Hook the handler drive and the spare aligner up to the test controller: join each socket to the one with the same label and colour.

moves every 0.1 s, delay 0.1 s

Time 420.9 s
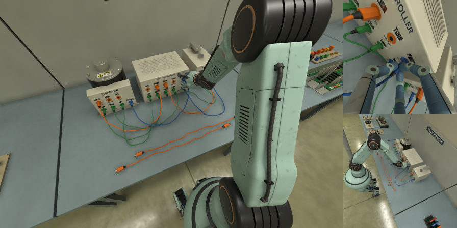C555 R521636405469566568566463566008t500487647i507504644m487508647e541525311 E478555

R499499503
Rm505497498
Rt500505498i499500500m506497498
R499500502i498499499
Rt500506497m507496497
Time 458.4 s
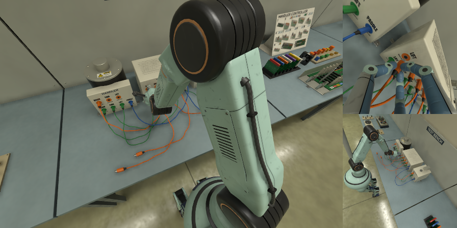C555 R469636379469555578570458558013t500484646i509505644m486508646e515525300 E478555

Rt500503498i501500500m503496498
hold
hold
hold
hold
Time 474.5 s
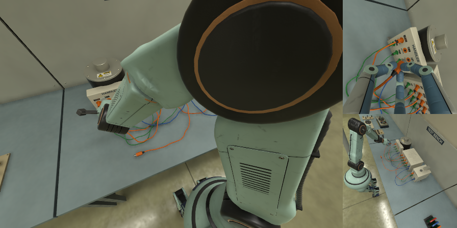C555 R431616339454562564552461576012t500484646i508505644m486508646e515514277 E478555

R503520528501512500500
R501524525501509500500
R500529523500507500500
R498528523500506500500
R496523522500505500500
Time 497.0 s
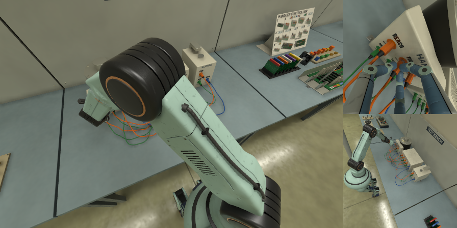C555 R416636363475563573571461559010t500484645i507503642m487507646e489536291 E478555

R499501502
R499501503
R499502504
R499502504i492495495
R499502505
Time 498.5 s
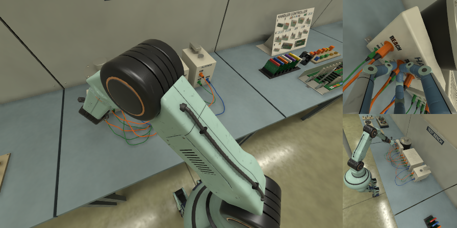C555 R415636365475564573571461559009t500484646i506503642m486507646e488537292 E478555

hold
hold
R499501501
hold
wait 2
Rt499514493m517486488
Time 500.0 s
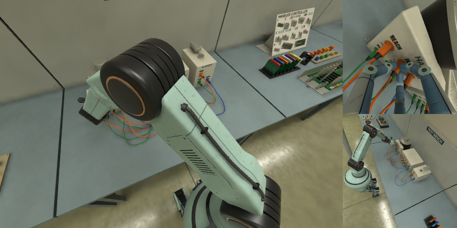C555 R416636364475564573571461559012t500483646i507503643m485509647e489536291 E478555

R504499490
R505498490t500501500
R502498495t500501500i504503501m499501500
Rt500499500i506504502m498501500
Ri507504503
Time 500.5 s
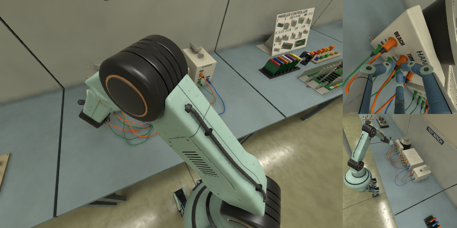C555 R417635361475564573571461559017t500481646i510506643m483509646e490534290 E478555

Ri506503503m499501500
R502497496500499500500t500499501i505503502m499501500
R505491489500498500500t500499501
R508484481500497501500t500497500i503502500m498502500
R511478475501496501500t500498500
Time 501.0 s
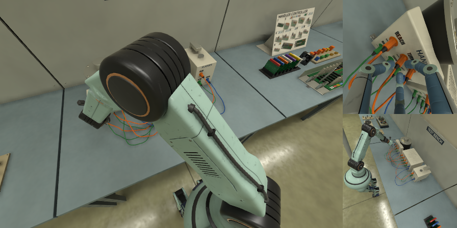C555 R418633358474564573570461560027t500478647i518511646m481510646e492532288 E478555

R515474474502497501500t500495500i504502500m496503500
R517471477502499501500
R520470479503500501500t500495500i505503500m495503500
R522470480503500501500
R524473482503501501500t500494500i506503500m494503500
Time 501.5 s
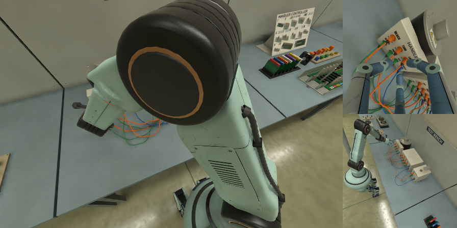C555 R427619345469560574568460561037t500473647i523513646m477513646e504520279 E478555

R524475482504501501500m496502500
R528478483505500501500t500493500i506504500m494503500
R532481484505500502500
R530484486504501502500t500495500i504503500m495503500
R524488490503501501500
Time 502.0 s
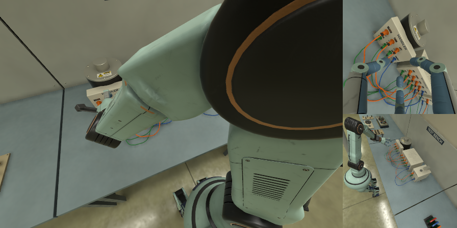C555 R441606336467553578569458558054t500465647i530517646m470517647e521510271 E478555

R514494495m498501500
R505498499
hold
hold
hold
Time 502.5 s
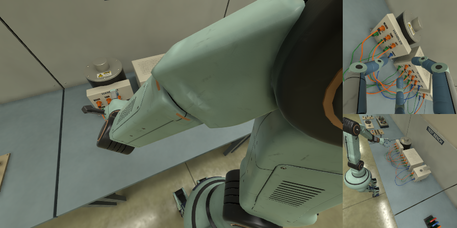C555 R448602333467551580570457557060t500462647i532519646m467519647e528508268 E478555

hold
hold
hold
hold
hold
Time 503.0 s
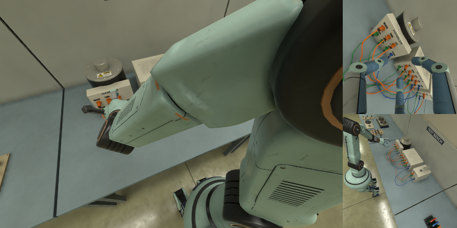C555 R448602333467551580570457557060t500462647i532519646m467519647e528508269 E478555

hold
hold
hold
hold
hold
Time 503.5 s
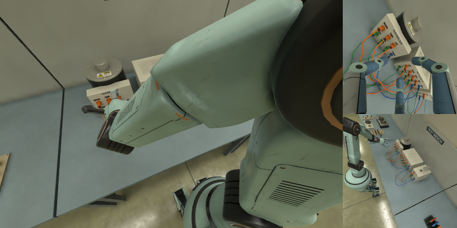C555 R448602333467551580570457557060t500462647i532519646m467519647e528508269 E478555

done
